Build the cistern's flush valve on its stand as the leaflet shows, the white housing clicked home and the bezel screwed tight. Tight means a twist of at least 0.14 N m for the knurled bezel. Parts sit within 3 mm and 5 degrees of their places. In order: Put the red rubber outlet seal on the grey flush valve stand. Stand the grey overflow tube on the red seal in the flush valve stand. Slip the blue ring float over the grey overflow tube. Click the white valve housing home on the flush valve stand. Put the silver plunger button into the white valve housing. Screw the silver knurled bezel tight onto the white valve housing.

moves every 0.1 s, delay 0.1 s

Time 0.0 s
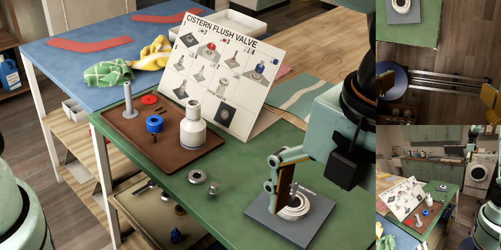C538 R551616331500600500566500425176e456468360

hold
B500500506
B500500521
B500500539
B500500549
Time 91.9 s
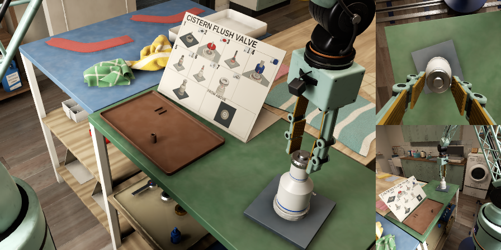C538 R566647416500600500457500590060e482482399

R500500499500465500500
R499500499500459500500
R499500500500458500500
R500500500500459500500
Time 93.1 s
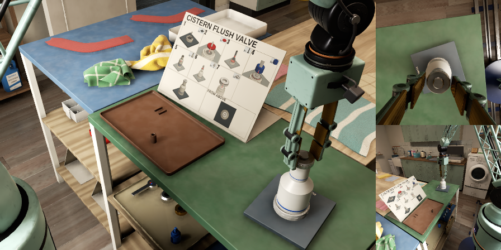C538 R566647415500600500413500450060e482482399

R500500500499459500500
R500500500499458500500
R500500500500458500500
R500500500500459501500
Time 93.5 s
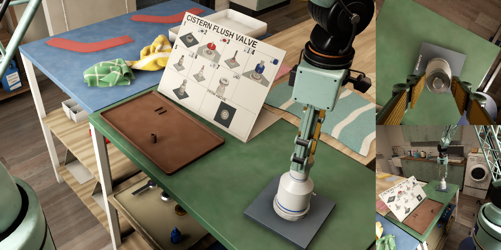C538 R566647415500600499458500409060e482482399

R500500500500459500500
R500501500500459500500
R499500499500459500500
R500500500500459500500
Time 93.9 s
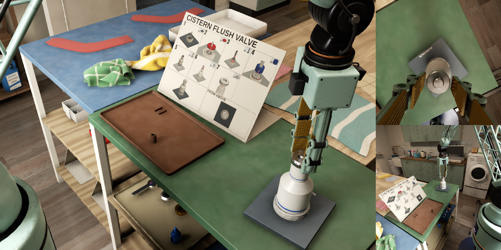C538 R566648415500600500517500401060e482482399

R500500501500458500500
R500500500500458500500
R500500500499459500500
R500500500499459500500
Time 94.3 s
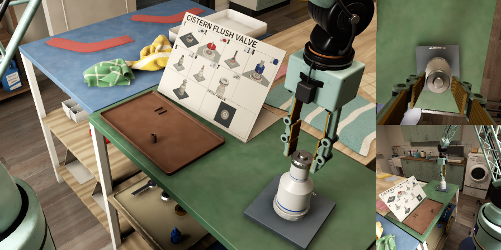C538 R566648415500600500571500429060e482482399

R500500500500459500500
R500500500500459500500
R500500500500459500500
R500499500500459500500
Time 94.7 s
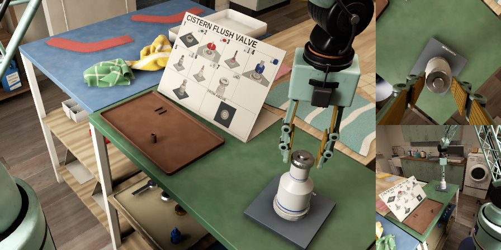C538 R566648415500600500598500482060e482482399

R501500499500459500500
R500500500500458500500
R500500501500458500500
R500500500499459500500
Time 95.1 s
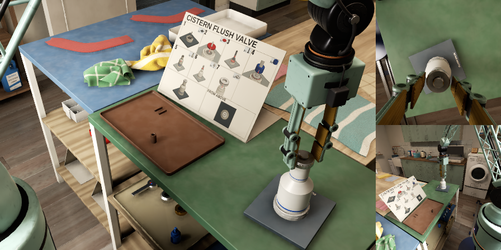C538 R566648415501600500591500542060e482482399

R500500500499459500500
R500500500500459501500
R500500500500458501500
R500500500500458500500
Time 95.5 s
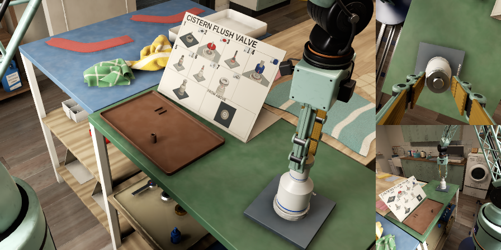C538 R566647415500600500551500586060e482482399

R500500500500467500500
R500500499500483500500
R500501500500495500500
hold
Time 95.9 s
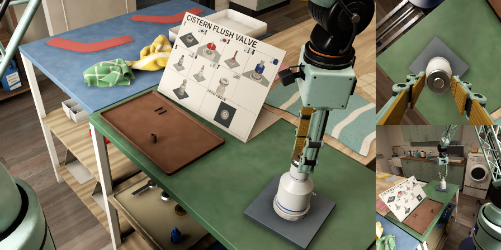C538 R566647415500600500507500600060e482482399

R500499500500501500485
hold
R500500500
hold
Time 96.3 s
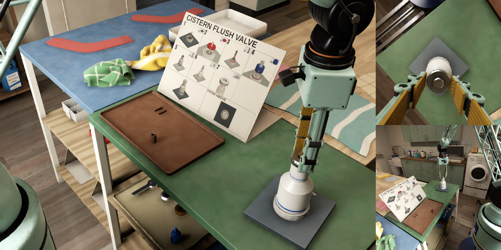C538 R566647415500600500507500600051e482482399

hold
hold
R500500500500507500500
R500500500500523500500
R500500500500536500500
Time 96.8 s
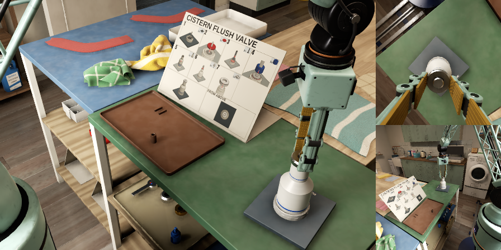C538 R566647415500600500511500599051e482482399

R499500500500541500500
R500500500500541500500
R500500500500541500500
R500500500500541499500
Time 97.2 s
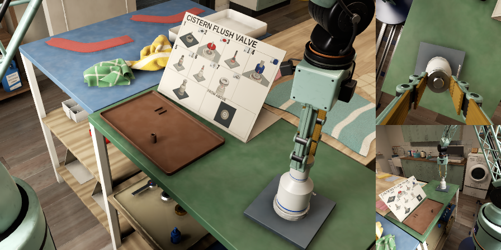C538 R566647415500600499562500579051e482482399

R500500500500541499500
R500500500500541500500
R500500500501541500500
R500500500500541499500
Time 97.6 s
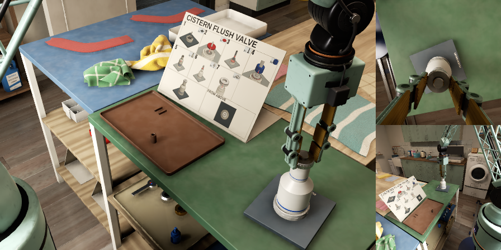C538 R566648415500600499596500530051e482482399

R500500500500541499500
R500500500500541499500
R501500500500541499500
R501500500500541499500
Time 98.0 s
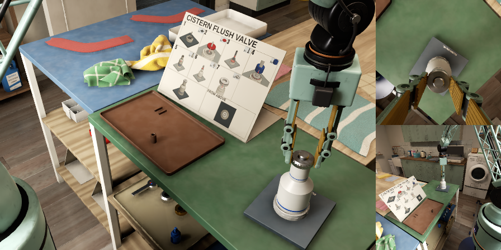C538 R566648415500600499595500470051e482482399

R501500500500541499500
R501500500500541499500
R501500500500541499500
R501500500500541499500
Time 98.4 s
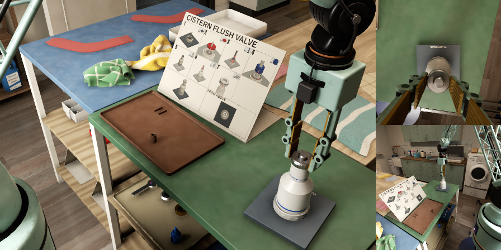C538 R566648415499600500562500421051e482482399

R501500500500542499500
R501500500499542499500
R501500500499541499500
R501500500499541499500
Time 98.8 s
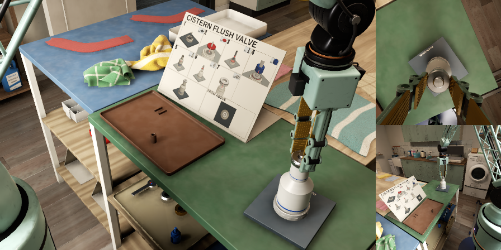C538 R566648415500600500505500400051e482482399

R501500499500541500500
R501500499500541500500
R501500499499541500500
R501500499499541499500
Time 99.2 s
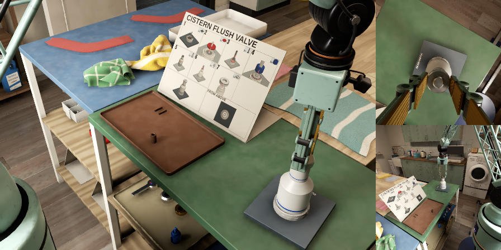C538 R566648416499600500448500415051e482482399

R501500499499533499500
R501500499500518500500
hold
hold
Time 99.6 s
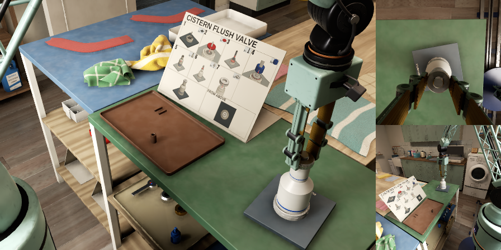C538 R566648416500600500415500447051e482482399

R501500499499505500500
R501500499499512500500
R501500499500515500500
R501500499500515500500
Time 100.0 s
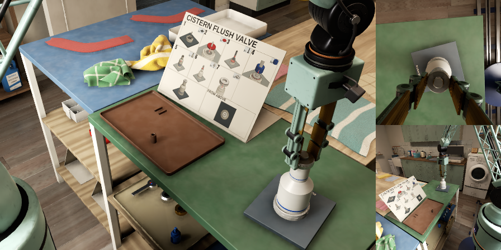C538 R566648416500600500411500455051e482482399

R501500499499515500500
R501500499499514500500
R501500499499511500500
R501500499500507500500
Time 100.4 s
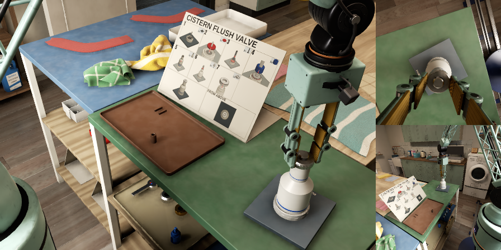C538 R566648416500600500403500475051e482482399

R500500499500505500500
R500500499500505499500
R500500500500500500500
hold
